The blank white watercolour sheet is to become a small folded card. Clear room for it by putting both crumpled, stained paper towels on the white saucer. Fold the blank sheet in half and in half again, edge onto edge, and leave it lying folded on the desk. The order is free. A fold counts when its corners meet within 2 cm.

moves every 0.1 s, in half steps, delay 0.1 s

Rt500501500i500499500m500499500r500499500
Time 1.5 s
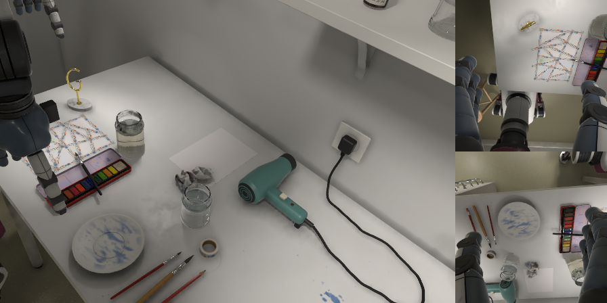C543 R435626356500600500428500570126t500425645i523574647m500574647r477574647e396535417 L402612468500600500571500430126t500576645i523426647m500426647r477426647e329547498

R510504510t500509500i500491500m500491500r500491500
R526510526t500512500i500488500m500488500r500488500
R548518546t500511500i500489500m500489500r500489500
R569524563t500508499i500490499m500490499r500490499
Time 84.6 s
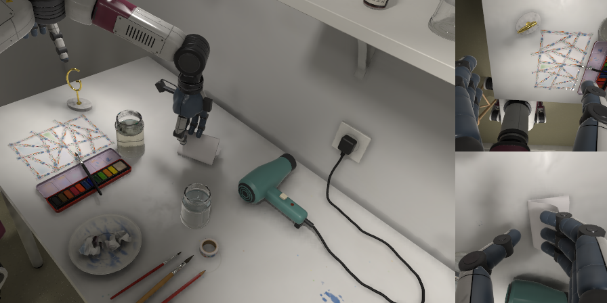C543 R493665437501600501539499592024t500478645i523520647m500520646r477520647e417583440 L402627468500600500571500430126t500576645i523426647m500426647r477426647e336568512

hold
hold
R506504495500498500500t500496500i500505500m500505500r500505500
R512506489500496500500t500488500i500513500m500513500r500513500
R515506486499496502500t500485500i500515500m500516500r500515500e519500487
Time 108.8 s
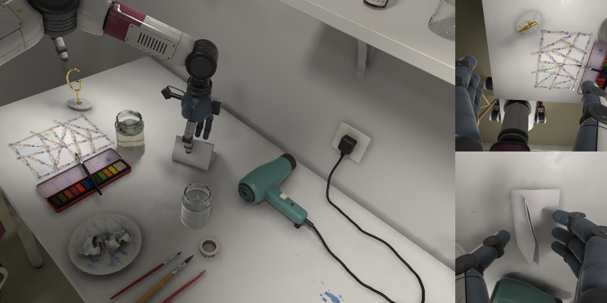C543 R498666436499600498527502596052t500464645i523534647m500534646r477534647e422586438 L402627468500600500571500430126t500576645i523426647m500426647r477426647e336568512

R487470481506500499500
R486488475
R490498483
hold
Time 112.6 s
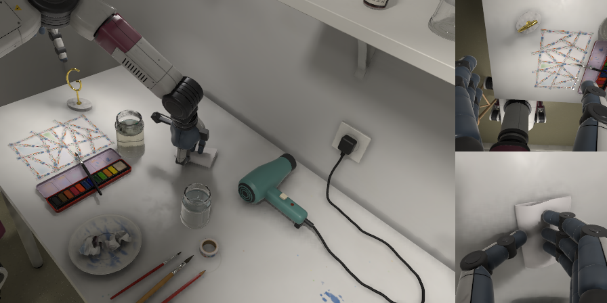C543 R496681435510596525530473591015t500487640i523524647m500520646r477522647e425583434 L402628468500600500571500430126t500576645i523426647m500426647r477426647e336568512

R503504502500500500500t500495504r500496499
R502500504497500505500i500496499m500498499r500497499
R499496504493498507500
R498482503479498512500t500495502m500499500
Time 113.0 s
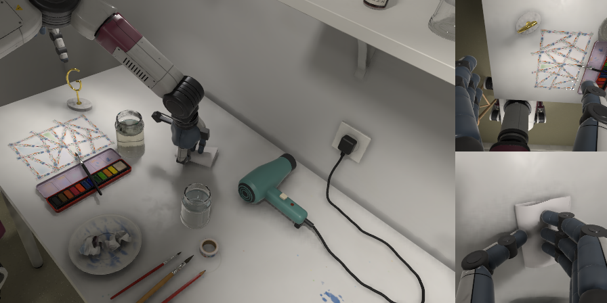C543 R496681436508597524531475592016t500485642i523522646m500519646r477520646e425583434 L402628468500600500571500430126t500576645i523426647m500426647r477426647e336568512

R497468500462498515500t500496502r500499500
R496462495465500512500t500494502i500500501m500503501r500502501
R494462484478500507500
R495464482490496503500
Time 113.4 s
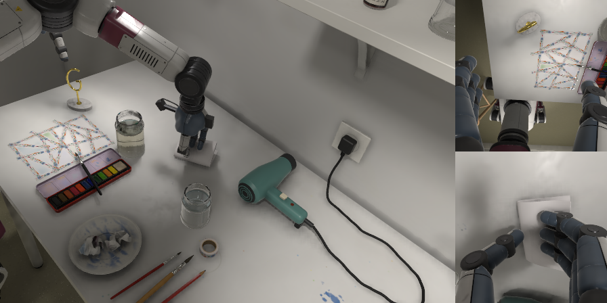C543 R496674435500600504531496595022t500480644i523520646m500519646r477520646e421586438 L402627468500600500571500430126t500576645i523426647m500426647r477426647e336568512

R498478489497494500500m500501500
hold
hold
hold
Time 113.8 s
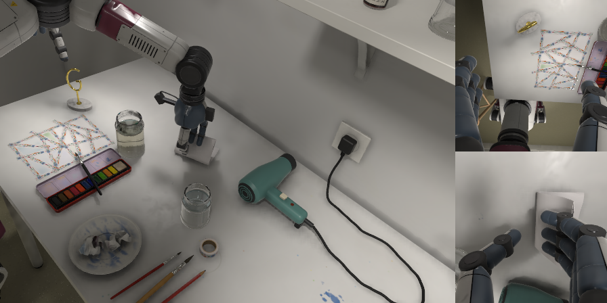C543 R495670433499600502528499596025t500478645i523521647m500521646r477521647e421584438 L402627468500600500572500430126t500576645i523426647m500426647r477426647e336568512

hold
R499484494498488499500 L500500500
R500470490497470498500
R503470495498444499500
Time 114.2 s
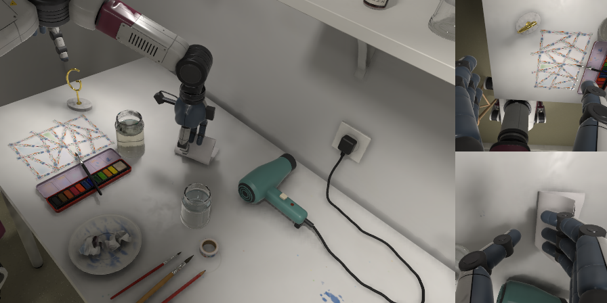C543 R495665431501600501514499599025t500478645i523521647m500521646r477521647e420582437 L402627468500600500571500430126t500576645i523426647m500426647r477426647e336568512

R508482503497424500500
R510494507497414500500
R510498510500410500500
R508498510500410500500e515484481
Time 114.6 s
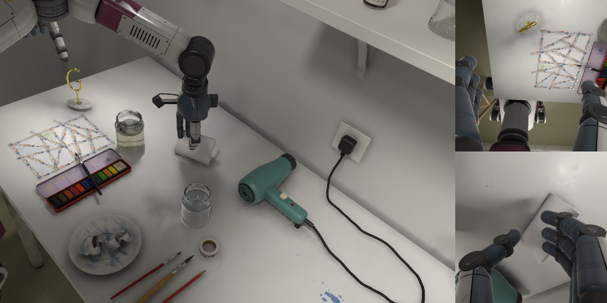C543 R497664433500600500460500592025t500478645i523521647m500521646r477521647e422579435 L402627468500600500571500430126t500576645i523426647m500426647r477426647e336568512

R509500509500412500500
R510500510500414500500
R509500509500422500500
R505500506500442500500
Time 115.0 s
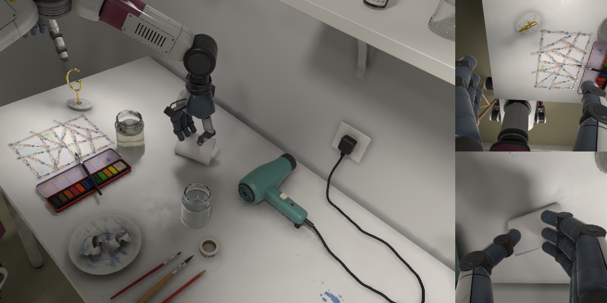C543 R499663435500600500412500547025t500478645i523521647m500521646r477521647e424577431 L402627468500600500571500430126t500576645i523426647m500426647r477426647e336568512

R502502504500464500500
R503502502500478500500
R503500502500484500500
R502500501500490500500
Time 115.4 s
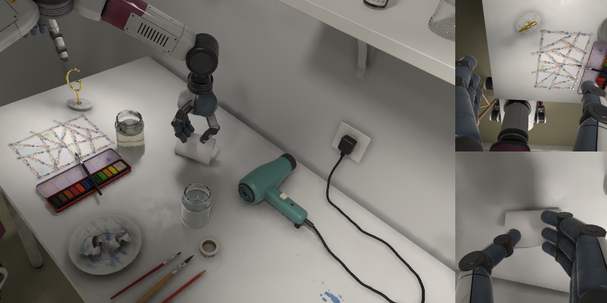C543 R499663435500600500405500532025t500478645i523521647m500521646r477521647e425576430 L402627468500600500571500430126t500576645i523426647m500426647r477426647e336568512

hold
hold
R499502502500502500500t500496500i500504500m500504500r500504500
Rt500487500i500512500m500512500r500512500
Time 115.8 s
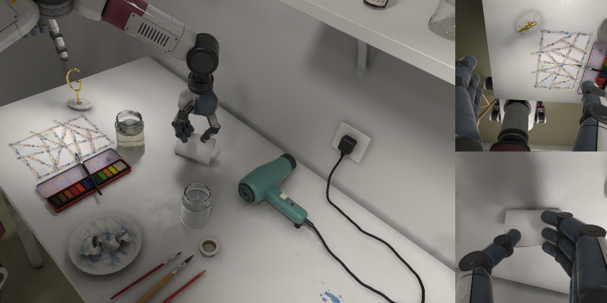C543 R499663435500600500405500532027t500477645i523522647m500522646r477522647e425576430 L402627468500600500571500430126t500576645i523426647m500426647r477426647e336568512

R499502502500504500500t500479500i500520500m500520500r500520500
R497502500500504500500t500480500i500519500m500519500r500519500
R497500500500504500500
R499500502500504500500
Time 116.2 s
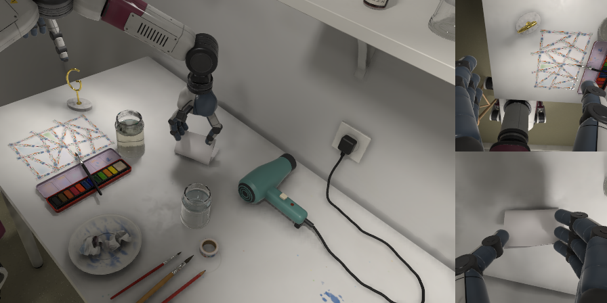C543 R499664435500600500406500534066t500458645i523541647m500541647r477541647e425576431 L402627468500600500571500430126t500576645i523426647m500426647r477426647e336568512

R499500502500504500500
R499502502500504500500
R499502502500504500500
hold
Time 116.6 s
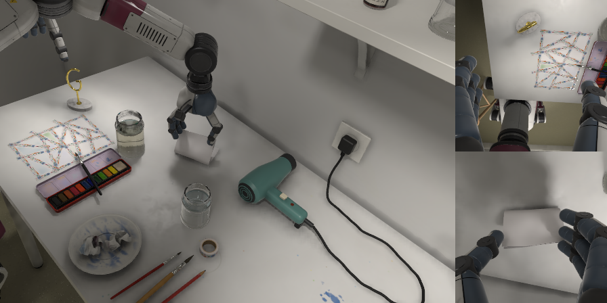C543 R499664436500600500407500537071t500455645i523543647m500543646r477543647e424577431 L402627468500600500571500430126t500576645i523426647m500426647r477426647e336568512

R499500502500504500500
hold
hold
hold
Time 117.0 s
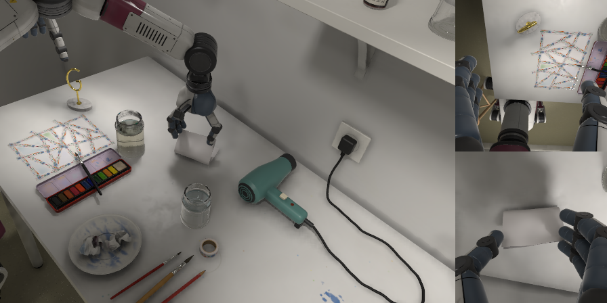C543 R499664436500600500408500539071t500455645i523543647m500543646r477543647e424577431 L402627468500600500571500430126t500576645i523426647m500426647r477426647e336568512

R502508501
R502516504499502502500
R503520510
R505522513
R508524520
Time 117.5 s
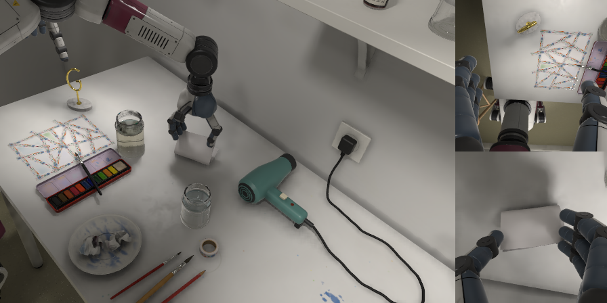C543 R499667437499600499408500539071t500455645i523543647m500543646r477543647e426580432 L402627468500600500571500430126t500576645i523426647m500426647r477426647e336568512

R508530523
R510534521
R509538519
R505536513
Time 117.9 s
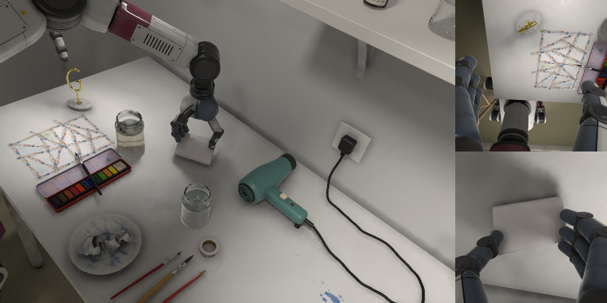C543 R501673442499600499408500539071t500455645i523543647m500543646r477544647e428587433 L402627468500600500571500430126t500576645i523426647m500426647r477426647e336568512

R503534510
R502528504
R500524500e506506495
Re505500496
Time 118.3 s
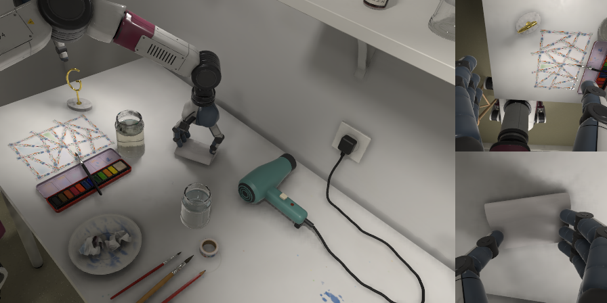C543 R502679443499600500408500539071t500455645i523544647m500543646r477544647e430590432 L402627468500600500571500430126t500576645i523426647m500426647r477426647e336568512

Ri500501500
Rt500499500
R501508498
hold
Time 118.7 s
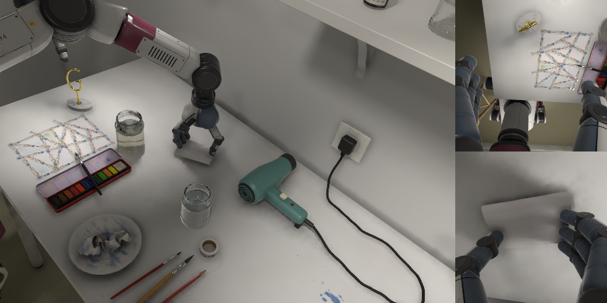C543 R501680443499600500408499539071t500455645i523544646m500543646r477544647e430590432 L402627468500600500571500430126t500576645i523426647m500426647r477426647e336568512

R500510497
R500516497
R501520498
R501524498
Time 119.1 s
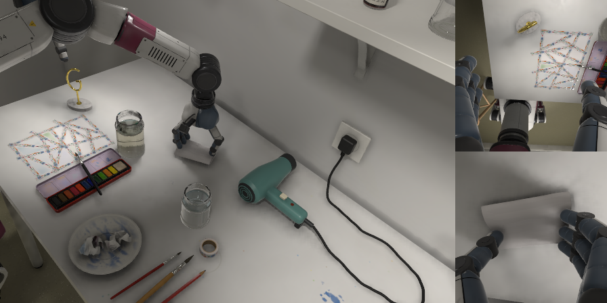C543 R501681444499600500408499539071t500455645i523544646m500543646r477544647e430591432 L402627468500600500571500430126t500576645i523426647m500426647r477426647e336568512

R500524497
hold
Ri500501502
hold
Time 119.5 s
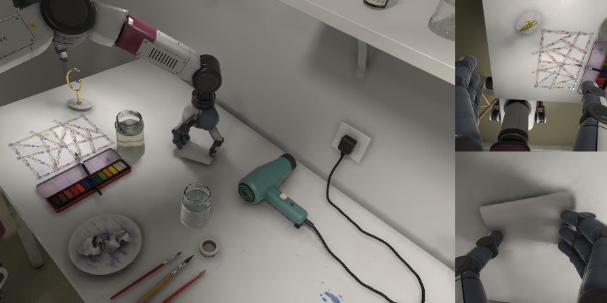C543 R501681444498600500408498540071t500454645i523544645m500543646r477544647e431591432 L402627468500600500571500430126t500576645i523426647m500426647r477426647e336568512

Ri500501503
Rt500504500i500496502m500496500r500496500
R500524497t500506500m500497500r500497500
R500526497t500516499i500491501m500492500r500492500
R500528497t500527496i500485500m500488499r500486499
Rt500529494i500483499m500487498r500485498
Rm500487498r500487498
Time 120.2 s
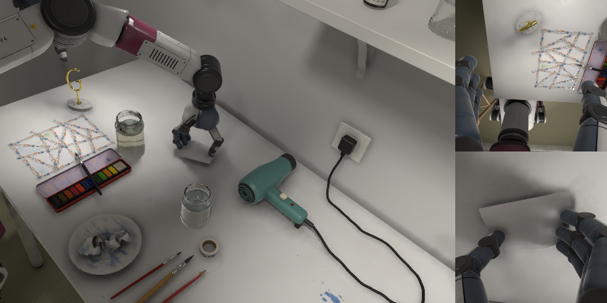C543 R501681444498600500408498540062t500459645i523543645m500539647r477540647e431592432 L402627468500600500571500430126t500576645i523426647m500426647r477426647e336568512

Rt500520496i500485500m500490499r500490499
Rt500513499i500487501m500493500r500493500
Rt500509499i500488501m500495500r500495500
Rt500506500i500490501m500496500r500497500
R503504500500500500500t500506500i500491501m500497500r500498500
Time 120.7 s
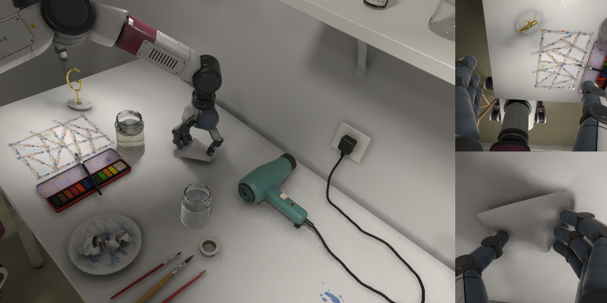C543 R501681444498600500408498539057t500462644i523542645m500537646r477536646e431592432 L402627468500600500571500430126t500576645i523426647m500426647r477426647e336568512

R501504496501500496500t500501500i500495501m500501500r500502500
R500502493500498493500t500496500i500500501m500506500r500506500
R497490493499498492500t500494500i500501501m500506500r500507500
R499482494t500495500i500501501m500506500r500506500
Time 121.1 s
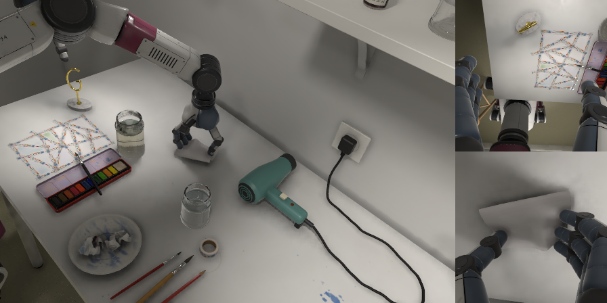C543 R501680443500600500408500539064t500458645i523544646m500540646r477540646e429589433 L402627468500600500571500430126t500576645i523426647m500426647r477426647e336568512

R499470494t500496500m500503500
R495462489t500496500
R493460485
R491466481
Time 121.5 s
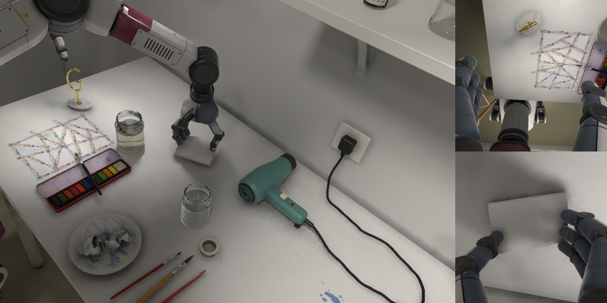C543 R501671441502600500408502538072t500453645i523544647m500544646r477544646e426583433 L402627468500600500571500430126t500576645i523426647m500426647r477426647e336568512

R490468479t500501500
R492468480
R494470484
R495480489
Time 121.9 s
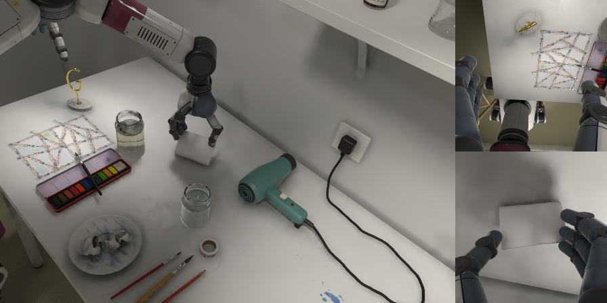C543 R499665437502600500408502539072t500454645i523544647m500544646r477544646e424577432 L402627468500600500571500430126t500576645i523426647m500426647r477426647e336568512

R498492496
hold
R500502500
hold
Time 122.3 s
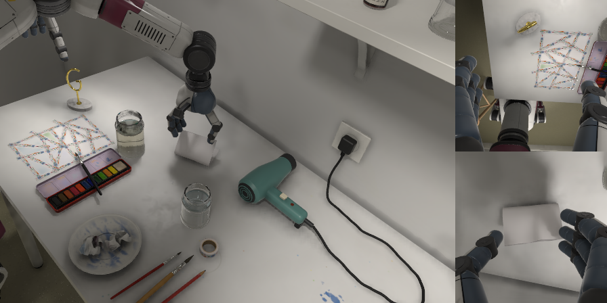C543 R499663436502600500408502539072t500454645i523544647m500544646r477544646e423576432 L402627468500600500571500430126t500576645i523426647m500426647r477426647e336568512

hold
hold
R500504500
hold
R500504500
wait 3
R497506483500498503500
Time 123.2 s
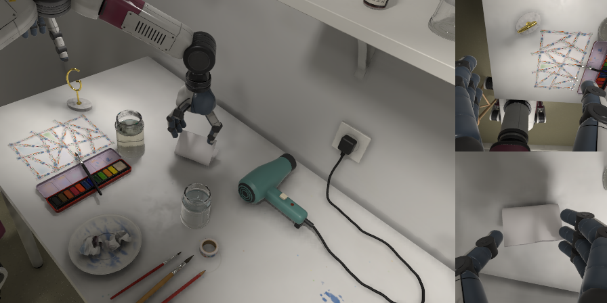C543 R499663436502600500408502539072t500454645i523544647m500544646r477544646e423577432 L402627468500600500571500430126t500576645i523426647m500426647r477426647e336568512

R493512468
R492524470500498503500
R495532482e510504492
R499540492
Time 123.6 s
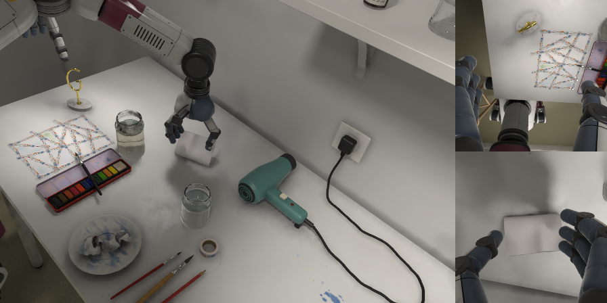C543 R497668431500600500407500537072t500454645i523544647m500544646r477544646e425576430 L402627468500600500571500430126t500576645i523426647m500426647r477426647e336568512

R500542497
R499538504
R504530512
R506526516
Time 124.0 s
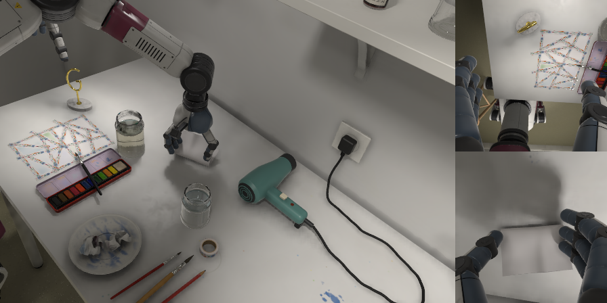C543 R497674431500600500407500537072t500454645i523544647m500544646r477544646e427580431 L402627468500600500571500430126t500576645i523426647m500426647r477426647e336568512

R506526516r500499500
R505524513
R504522508
R502514504
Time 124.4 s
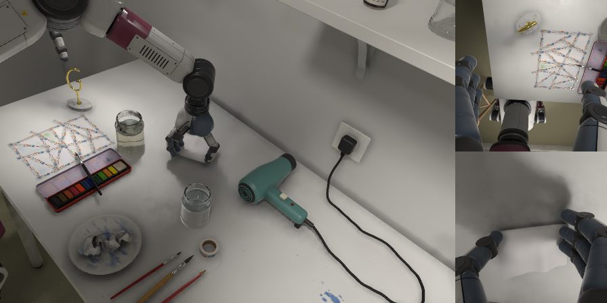C543 R499680434500600500407499537072t500454645i523544647m500544646r477544646e428584431 L402627468500600500571500430126t500576645i523426647m500426647r477426647e336568512

Rr500500501
hold
hold
hold
R500510500
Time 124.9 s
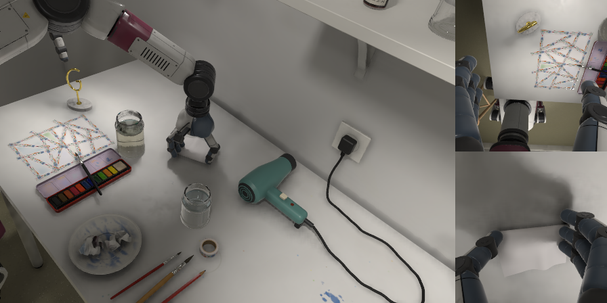C543 R499680435500600501407499537072t500454645i523544647m500544646r477544646e429585431 L402627468500600500571500430126t500576645i523426647m500426647r477426647e336568512

R500516500
R500520500t500501500
R500524500r500499501
R500528500t500501501
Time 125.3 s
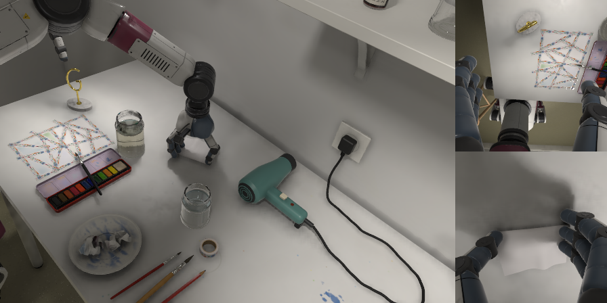C543 R499681435500600501407499537072t500454645i523544647m500544646r477544646e429585431 L402627468500600500571500430126t500576645i523426647m500426647r477426647e336568512

R498530499r500499502
R498532499
hold
hold
Rt500502501m500501501
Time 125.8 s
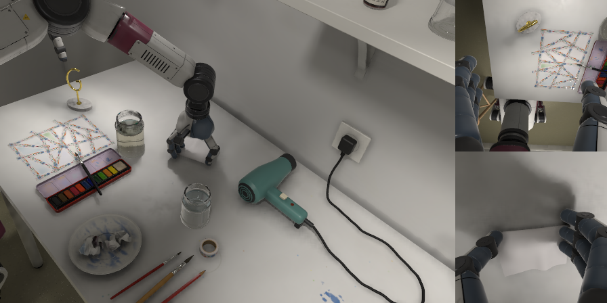C543 R499681435500600502407499537072t500454645i523544647m500544646r477544646e430586431 L402627467500600500571500430126t500576645i523426647m500426647r477426647e336568512

R498534499496500502500t500502500r500499503
R500536500497500505500
R498536499498500506500
R498536499498500506500
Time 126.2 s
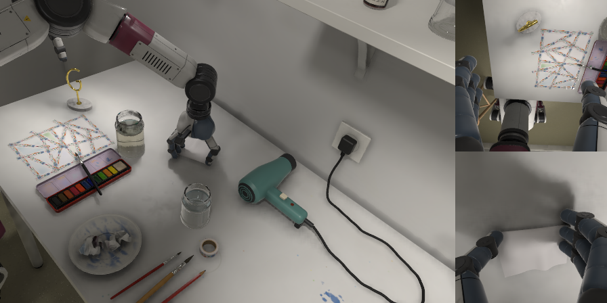C543 R499681435498600503407497537072t500454645i523544647m500544647r477545647e431586430 L402627467500600500571500430126t500576645i523426647m500426647r477426647e336568512

R497536500498500506500
R497538500r500498502
Rt500501501
hold
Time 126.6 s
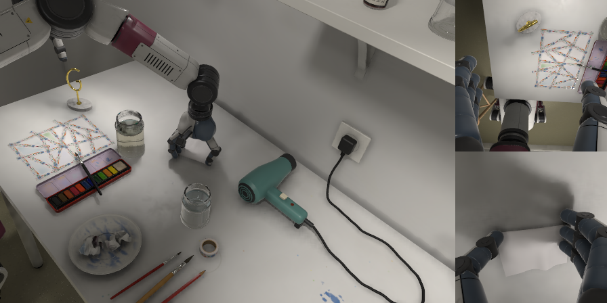C543 R499681435497600504407496537072t500455644i523544647m500545647r477545647e432587429 L402627467500600500571500430126t500576645i523426647m500426647r477426647e336568512

hold
Rt500500502m500499500r500497501
hold
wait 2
Rr500497501
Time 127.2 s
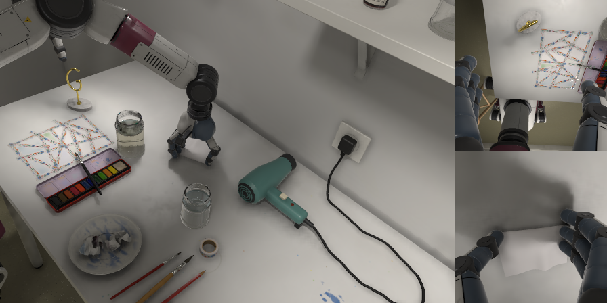C543 R499681435497600503407496537071t500455645i523544647m500544647r477545647e431586430 L402627467500600500571500430126t500576645i523426647m500426647r477426647e336568512

hold
Rt500500501
hold
hold
hold
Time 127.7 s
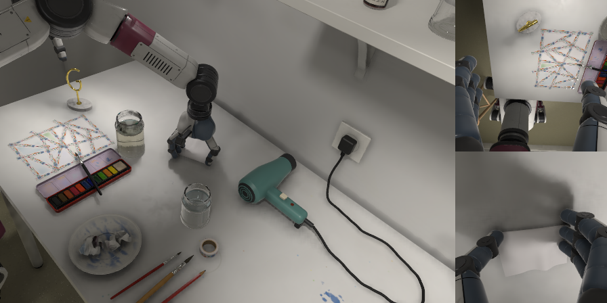C543 R499681435497600503407496537071t500455645i523544647m500544647r477544646e431586430 L402627467500600500571500430126t500576645i523426647m500426647r477426647e336568512

Rt500499501r500497502
hold
hold
hold
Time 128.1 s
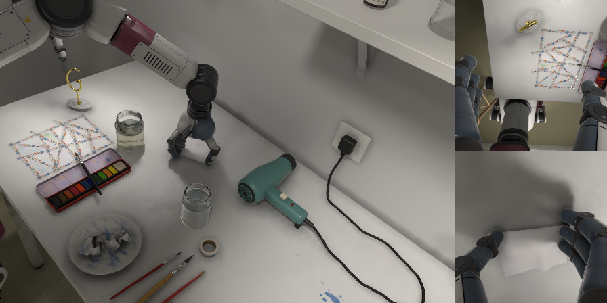C543 R499681435497600503407496537072t500454645i523544647m500544647r477544647e431586430 L402627467500600500571500430126t500576645i523426647m500426647r477426647e336568512

Rr500497501
hold
R498538499t500499500
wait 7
Rt500499502
hold
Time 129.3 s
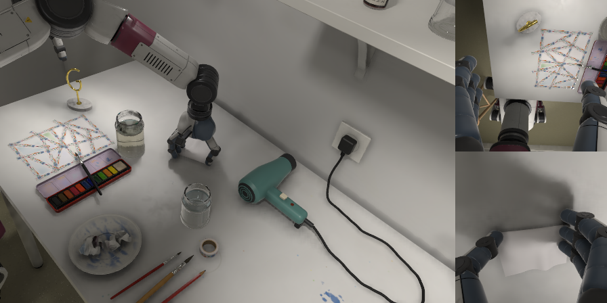C543 R499681435497600504407496537072t500455645i523544647m500544647r477544647e431586429 L402627467500600500571500430126t500576645i523426647m500426647r477426647e336568512

Rt500502501i500498500m500497500r500495501
Rt500499500i500495500m500495500r500494500
R498536499r500495500
Ri500495500r500499500
Ri500496500m500495500r500500501
hold
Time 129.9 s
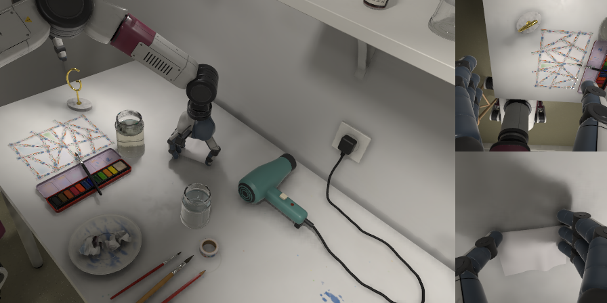C543 R499681435497600503407496537072t500454644i523539647m500543646r477544646e431586430 L402627467500600500571500430126t500576645i523426647m500426647r477426647e336568512

Rt500504501i500499500m500498500r500498501
Rt500517499i500493499m500491500r500490501
Rt500530495i500486497m500484498r500483499
Rt500537491i500482496m500479497r500479498
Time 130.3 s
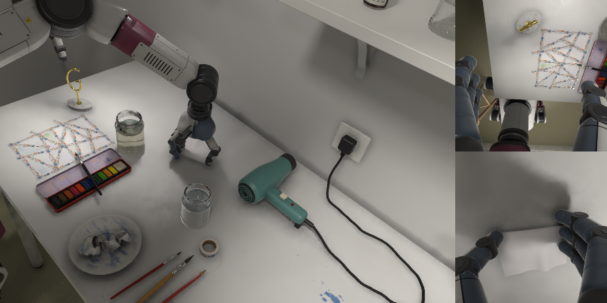C543 R499681435497600503407496537069t500457644i523532646m500543646r477544646e431586429 L402627467500600500571500430126t500576645i523426647m500426647r477426647e336568512

R497536500t500536491m500478497r500477498
Ri500492499m500479498r500476498
R494536501t500532493i500497500m500480498r500477498
Rt500528494i500501501m500481498r500478498
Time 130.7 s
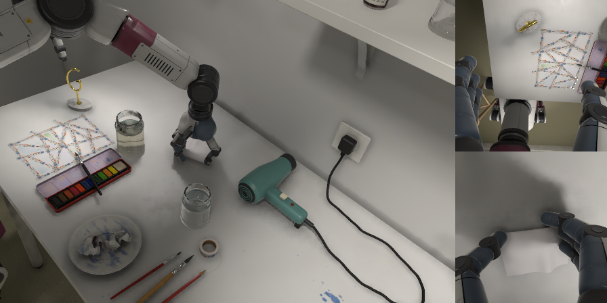C543 R499681435497600503407496537064t500460643i523519643m500542646r477545646e432587429 L402627467500600500571500430126t500576645i523426647m500426647r477426647e336568512

Rt500524496i500503501m500483499r500481499
Rt500520497i500505501m500485499r500482499
Rt500526495i500501500m500482498r500479498
Rt500534491i500495499m500477497r500475497
Rt500535491r500474497
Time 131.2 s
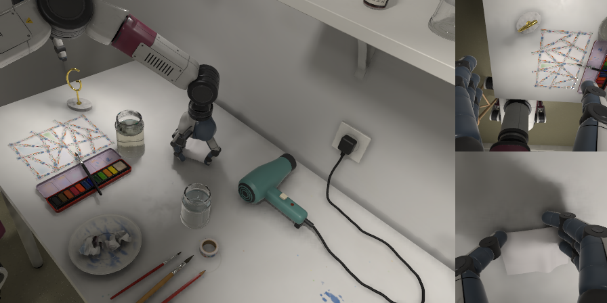C543 R499681435497600503407496537064t500460644i523522644m500542646r477545646e432587429 L402627467500600500571500430126t500576645i523426647m500426647r477426647e336568512

hold
hold
Rm500476497
R494534501r500474497
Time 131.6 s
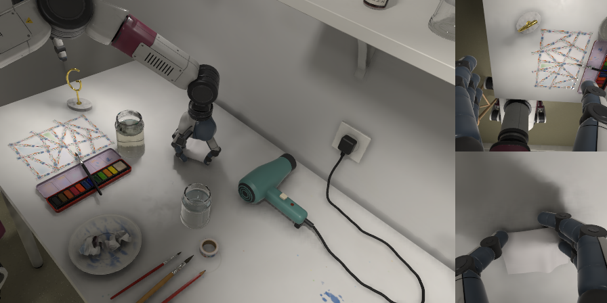C543 R500681435497600503407496537056t500463644i523517643m500537646r477544646e432587429 L402627467500600500571500430126t500576645i523426647m500426647r477426647e336568512

R493530500t500534490i500498500m500480497r500473497
R493528500
R494526501
R494524501i500498500r500473497
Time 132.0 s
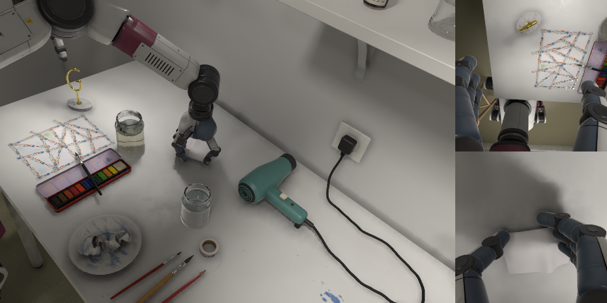C543 R499681435496600504407495537052t500465644i523514643m500534646r477544646e432586429 L402627467500600500571500430126t500576645i523426647m500426647r477426647e336568512

Rr500472496
Rt500533489i500499499
Ri500499499m500482496r500471496
hold
hold
Rm500482497
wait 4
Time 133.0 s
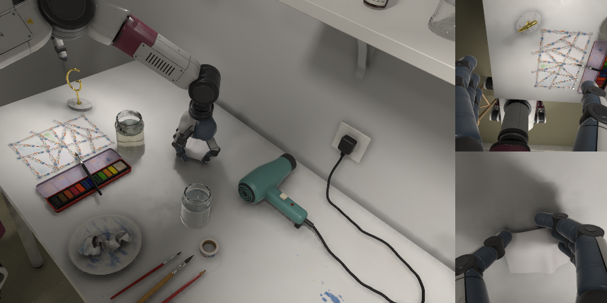C543 R499681435496600504407495537048t500467643i523513642m500533646r477544646e432587429 L402627467500600500571500430126t500576645i523426647m500426647r477426647e336568512

R496524499t500531490r500471496
hold
Ri500499500m500482496
Rr500470495
hold
Rm500481496
Rt500529489i500499500
hold
